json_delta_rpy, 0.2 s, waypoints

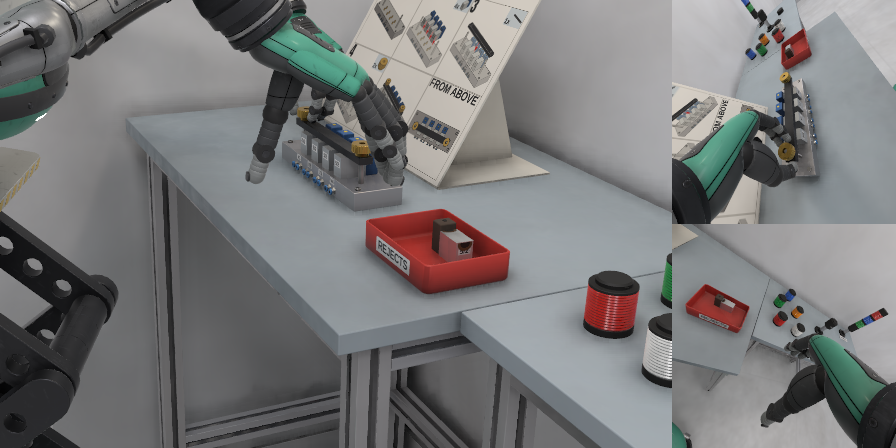R 410 -170 187, 0 0 -100, 99 17 0, 96, tips 15 -12 123, 21 106 124, 4 106 125, -13 107 122, -28 104 102. L 383 426 81, 0 0 -100, -70 71 0, 31, tips 15 -24 124, 24 -70 125, 6 -70 125, -10 -41 66, -21 -39 60. Camera 410 -1021 466, 1 93 -36, 100 -1 2

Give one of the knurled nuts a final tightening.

{"right": {"position": {"x": 0.0, "y": -0.2, "z": 0.0}}, "left": {"position": {"x": 0.0, "y": 0.0, "z": 0.1}, "grip": 0.25, "thumb": {"thumb_x": 0.0, "thumb_y": -4.0, "thumb_z": 0.0}, "index": {"index_x": 0.0, "index_y": 4.0, "index_z": 0.0}, "middle": {"middle_x": 0.0, "middle_y": 4.0, "middle_z": 0.0}, "ring": {"ring_x": 0.0, "ring_y": 0.1, "ring_z": -0.4}, "little": {"little_x": 0.2, "little_y": 0.0, "little_z": 0.1}}}
